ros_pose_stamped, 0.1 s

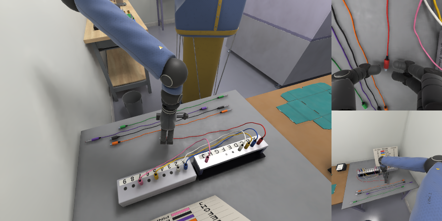R 762 -151 38, 3 -14 -99, 98 21 0, 25, tips 0 -24 159, 15 23 160, -15 23 160. Base. Camera 1154 -40 652, -66 -17 -73, -19 98 -5
pose: {position: {x: 0.7624, y: -0.1515, z: 0.0379}, orientation: {x: 0.626, y: 0.776, z: -0.045, w: 0.057}}
gripper: {position: 0.0247}
thumb: {thumb_x: 0.0000, thumb_y: -0.0245, thumb_z: 0.1587}
index: {index_x: 0.0152, index_y: 0.0226, index_z: 0.1600}
middle: {middle_x: -0.0152, middle_y: 0.0229, middle_z: 0.1600}
base: {forward: 0.0000, left: 0.0000, turn_left: 0.000}

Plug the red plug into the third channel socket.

pose: {position: {x: 0.7623, y: -0.1504, z: 0.0285}, orientation: {x: 0.633, y: 0.771, z: -0.045, w: 0.055}}
index: {index_x: 0.0152, index_y: 0.0233, index_z: 0.1600}
middle: {middle_x: -0.0152, middle_y: 0.0232, middle_z: 0.1601}
